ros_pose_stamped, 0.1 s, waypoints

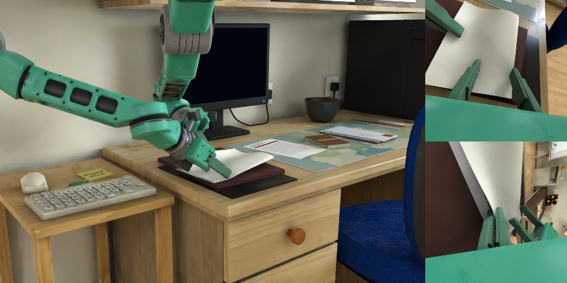R 297 -226 25, -49 -60 -63, -40 -48 78, 3. L 202 -251 27, 62 -51 -60, -64 -77 0, 60. Base. Camera -870 -393 360, 96 14 -23, 14 -99 0
right_pose: {position: {x: 0.2969, y: -0.2256, z: 0.0247}, orientation: {x: 0.849, y: -0.305, z: -0.145, w: 0.407}}
right_gripper: {position: 0.0033}
left_pose: {position: {x: 0.2019, y: -0.2507, z: 0.0274}, orientation: {x: 0.842, y: -0.304, z: 0.419, w: 0.150}}
left_gripper: {position: 0.0597}
base: {forward: 0.0000, left: 0.0000, turn_left: 0.000}

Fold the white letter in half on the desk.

right_pose: {position: {x: 0.2984, y: -0.2237, z: 0.0293}, orientation: {x: 0.848, y: -0.309, z: -0.147, w: 0.404}}
right_gripper: {position: 0.0116}
left_pose: {position: {x: 0.2017, y: -0.2486, z: 0.0234}, orientation: {x: 0.845, y: -0.304, z: 0.415, w: 0.144}}
base: {forward: -0.0002, left: 0.0002, turn_left: 0.000}
